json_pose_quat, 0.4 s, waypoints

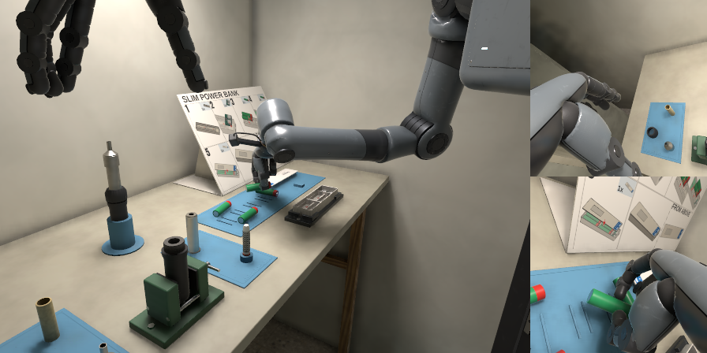R 414 -407 847, -1 -2 -100, -2 -100 2, 4, tips 16 32 107, 25 60 109, 6 45 64, -14 43 56. L 603 72 1141, 0 0 -100, -100 0 0, 96, tips 17 13 122, 29 -106 123, 6 -107 125, -18 -107 121. Base. Camera 529 403 1159, -14 -93 -33, -99 15 1
{"right": {"position": [0.414, -0.407, 0.847], "rotation": [0.009, 1.000, -0.009, -0.007], "gripper": 0.004, "thumb": [0.016, 0.032, 0.107], "index": [0.025, 0.060, 0.109], "middle": [0.006, 0.045, 0.064], "ring": [-0.014, 0.043, 0.056]}, "left": {"position": [0.603, 0.072, 1.141], "rotation": [0.001, 0.707, -0.707, -0.001], "gripper": 0.096, "thumb": [0.017, 0.013, 0.122], "index": [0.029, -0.106, 0.123], "middle": [0.006, -0.107, 0.125], "ring": [-0.018, -0.107, 0.121]}, "base": [0.000, 0.000, 0.000]}

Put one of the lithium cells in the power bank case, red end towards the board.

{"right": {"position": [0.340, -0.359, 0.859], "rotation": [0.036, 0.973, 0.225, -0.028], "gripper": 0.000, "thumb": [0.019, 0.039, 0.104], "index": [0.025, 0.053, 0.105], "middle": [0.006, 0.044, 0.064], "ring": [-0.013, 0.043, 0.056]}, "left": {"position": [0.602, 0.072, 1.142], "rotation": [0.000, 0.707, -0.707, 0.000]}}
